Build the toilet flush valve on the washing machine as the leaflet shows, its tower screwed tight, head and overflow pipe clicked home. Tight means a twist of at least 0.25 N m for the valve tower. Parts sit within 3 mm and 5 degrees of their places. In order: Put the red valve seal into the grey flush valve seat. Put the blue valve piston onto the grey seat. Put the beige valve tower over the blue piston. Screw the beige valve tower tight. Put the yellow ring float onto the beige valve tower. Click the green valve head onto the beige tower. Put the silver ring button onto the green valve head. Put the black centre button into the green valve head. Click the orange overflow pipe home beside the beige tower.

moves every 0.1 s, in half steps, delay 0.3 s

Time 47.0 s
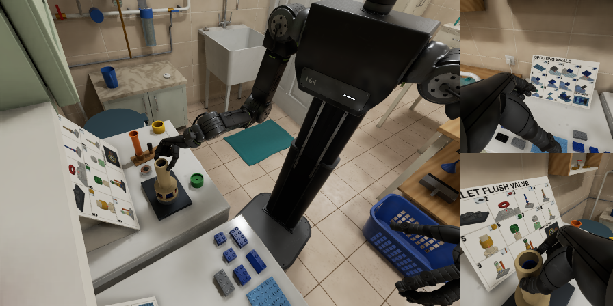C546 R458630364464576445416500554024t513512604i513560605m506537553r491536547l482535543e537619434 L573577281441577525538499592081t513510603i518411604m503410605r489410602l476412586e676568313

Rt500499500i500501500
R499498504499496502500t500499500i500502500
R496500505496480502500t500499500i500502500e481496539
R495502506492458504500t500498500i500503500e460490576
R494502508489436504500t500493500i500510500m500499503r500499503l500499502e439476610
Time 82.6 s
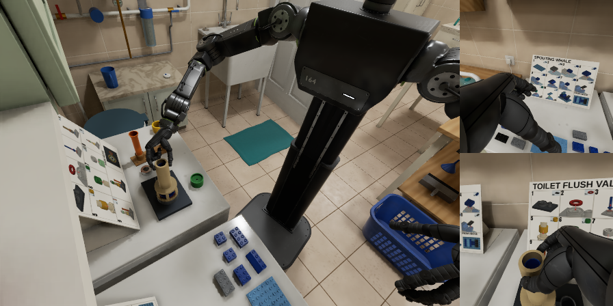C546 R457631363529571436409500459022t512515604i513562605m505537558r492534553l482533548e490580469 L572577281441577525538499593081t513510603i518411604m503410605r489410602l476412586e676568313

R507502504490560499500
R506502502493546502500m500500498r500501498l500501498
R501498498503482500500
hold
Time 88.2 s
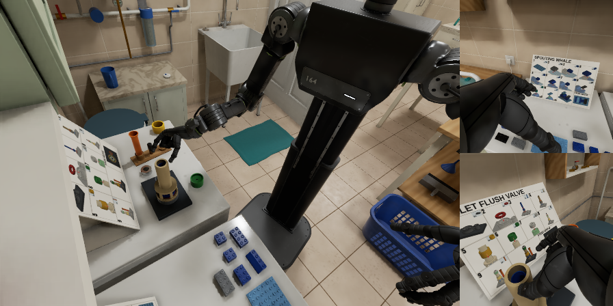C546 R456626375462568438415500552047t511499604i513581605m505538558r492534551l482534545e530615454 L573577280441577525538499592081t513510603i518411604m503410605r489410602l476412586e676568313

R460522623504492498500e494442607
R461524621504494498500r500500502l500500501
R462530620503496500500
R463536618
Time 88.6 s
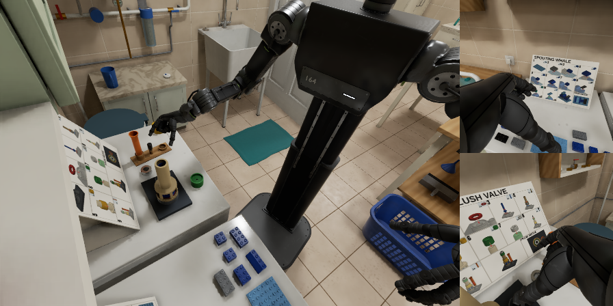C546 R449630397468571437411501546053t512494604i513583605m505537562r492534554l482532549e529606475 L572577281441577525538499592081t513510603i518411604m503410605r489410602l476412586e676568313

R465544617499504502500e520464548
R466550615497508503500e521474534
R467556614495512503500e524490518
R467560611493514505500e524504502
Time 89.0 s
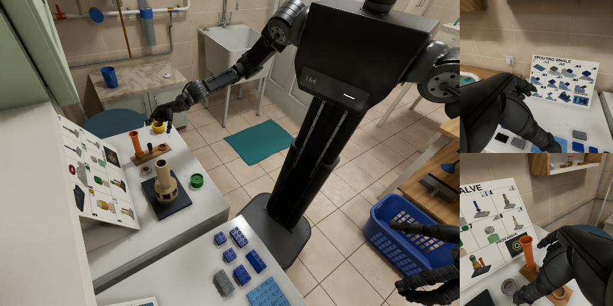C546 R443635416469572437410500544053t512494604i513583605m505537562r492534555l482533550e530599485 L573577281441577525538499592081t513510603i518411604m503410605r489410602l476412586e676568313

R467566608492518506500e522518487
R468568604491522508500e516528474
R469572599491522508500e510536464
R471572591491520508500
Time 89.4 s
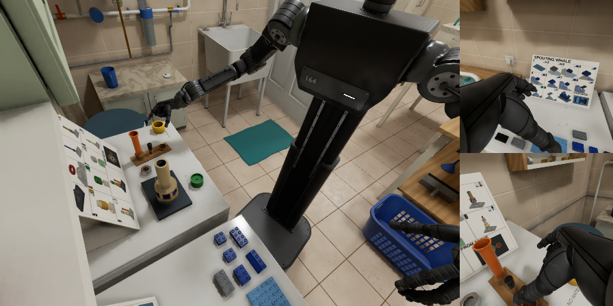C546 R436645437463568437414500550053t512494604i513583605m505537562r492534555l482533550e534595490 L573577281441577525538499592081t513510603i518411604m503410605r489410602l476412586e676568313

R478566573493516505500
R486554551
R492534528
hold
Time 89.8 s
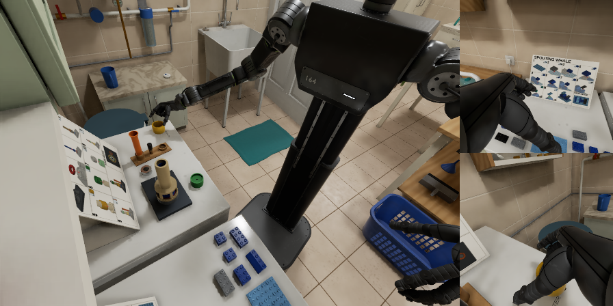C546 R429659456452562438421500561053t512494604i513583605m505537562r492534555l482533550e535601483 L572577281441577525538499592081t513510603i518411604m503410605r489410602l476412586e676568313

hold
hold
hold
hold
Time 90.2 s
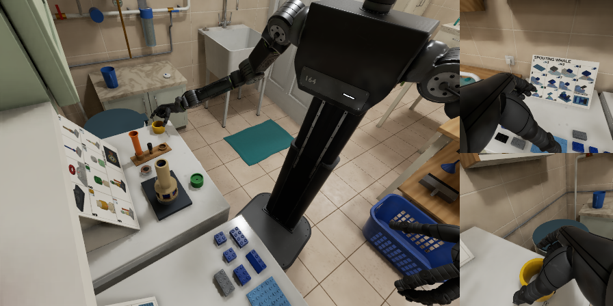C546 R428664460451562439422500563053t512494604i513583605m505537562r492534555l482533550e533603481 L572577281441577525538499592081t513510603i518411604m503410605r489410602l476412586e676568313

hold
R500500500
hold
R500500500
R500500500
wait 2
R500510506
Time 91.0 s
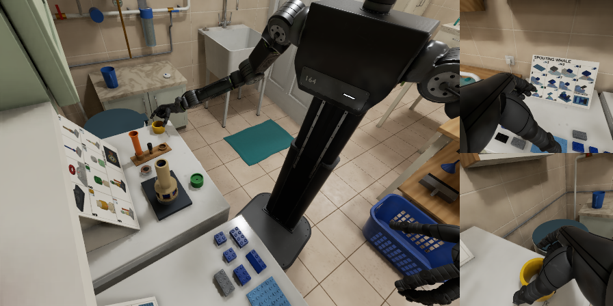C546 R428664459451562439422500563053t512494604i513583605m505537562r492534555l482533550e533603481 L572577281441577525538499592081t513510603i518411604m503410605r489410602l476412586e676568313

R499522510
R499530510
R500530506
R502520501
hold
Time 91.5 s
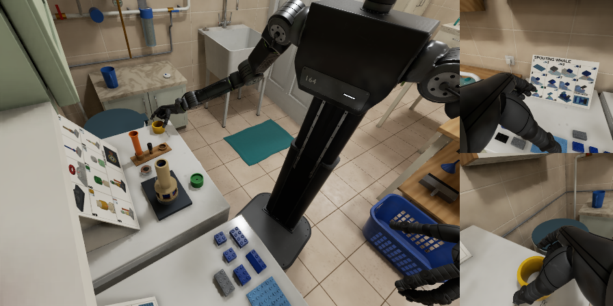C546 R427666460451562439422500563053t512494604i513583605m505537562r492534555l482533550e532603480 L573577281441577525538500592081t513510603i518411604m503410605r489410602l476412586e676568313

hold
hold
hold
hold
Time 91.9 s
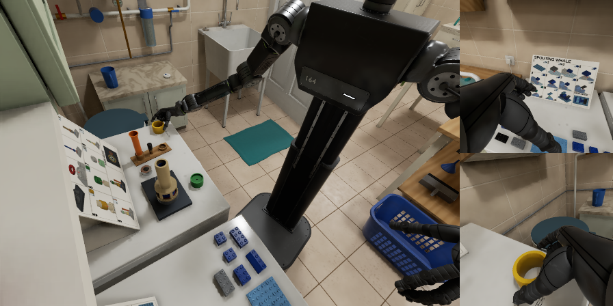C546 R427670460451562439422500563053t512494604i513583605m505537562r492534555l482533550e530605477 L572577281441577525538499592081t513510603i518411604m503410605r489410602l476412586e676568313

Rt500505500i500496500
R502502501t500511500i500490500
Rt500513500i500488500
Rt500505500i500497500
Rt500505500i500496500m500500499
Rt500509500i500492500m500500497r500500498l500500498
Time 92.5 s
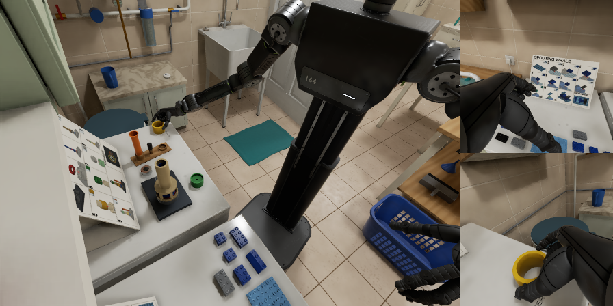C546 R428670460451562439422500563039t513504604i513574605m505537562r492534555l482533550e530605477 L573577281441577525538499592081t513510603i518411604m503410605r489410602l476412586e676568313

R499502502t500512500i500489500l501500498
R500500500m500500497r500500497
R503490497t500514499i501489499m500500497l501501498
R505476488r500500498
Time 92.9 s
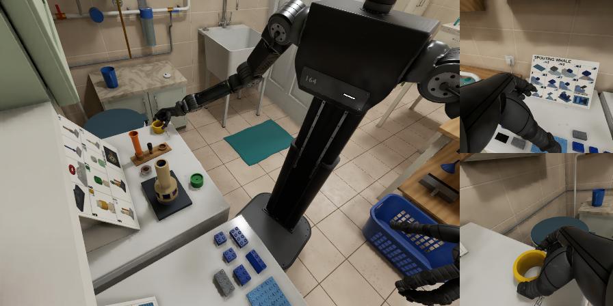C546 R428670460451562439422500563036t513506604i513571606m505537559r492534554l482533548e530605477 L573577281441577525538499592081t513510603i518411604m503410605r489410602l476412586e676568313

R513464466i501488499m500500497r500500498l500500498
R520458441499498502500r500500498l500500498
R527450418499494502500
R530440405499488502500m500501498r500500498l500500498
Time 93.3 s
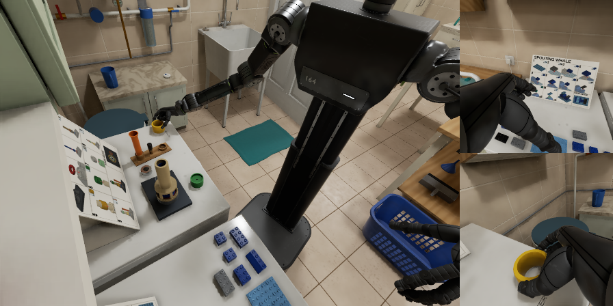C546 R428666458451562439422500563034t512507604i513572605m505537556r492534551l483533546e533605479 L572577281441577525538499592081t513510603i518411604m503410605r489410602l476412586e676568313

R530434399500484500500e518492515
R531434398500482500500e506488518
R528432398497482500500t501512499r500501499l500501499
R527432400497480500500
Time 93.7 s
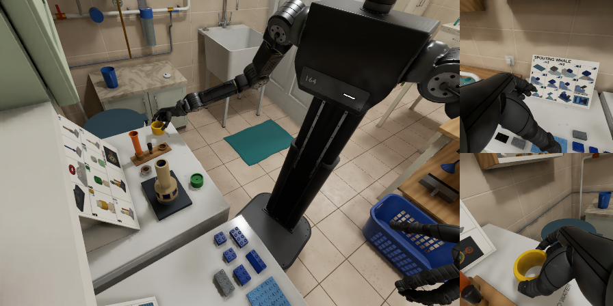C546 R433658444453562437420500560035t512507604i513572605m505538554r492534549l482533544e538606478 L573577281441577525538499593081t513510603i518411604m503410605r489410602l476412586e676568313

R527432400497478500500
R530432399500478500500
R528430401500476500500r499501499l500501499e463486510
R527428403500474500500e451482511
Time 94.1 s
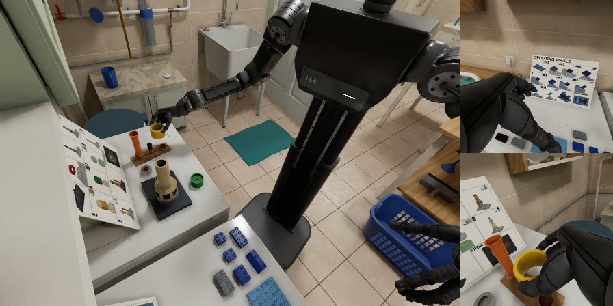C546 R439644423461562431413500549035t513507604i513572605m505538553r492535548l482534543e538604481 L572577281441577525538500593081t513510603i518411604m503410605r489410602l476412586e676568313

R526426404498472499500e443478509
R524428406498472499500e435478503
R523428404498470499500e427476496
R523432401499468502500e422474490
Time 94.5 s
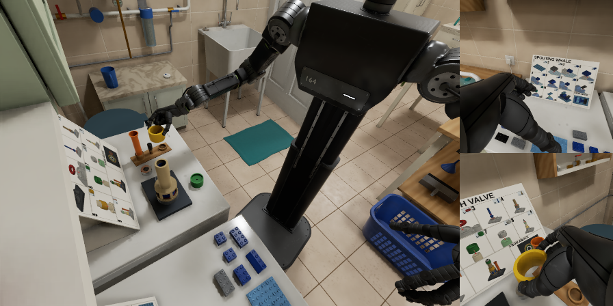C546 R444631404472562427407500536035t513507604i513572605m505538553r491535547l482535542e531602482 L573577281441577525538499592081t513510603i518411604m503410605r489410602l476412586e676568313

R524436400499466502500
R528444398500464500500
R532460396500466500500
R535480399500470500500
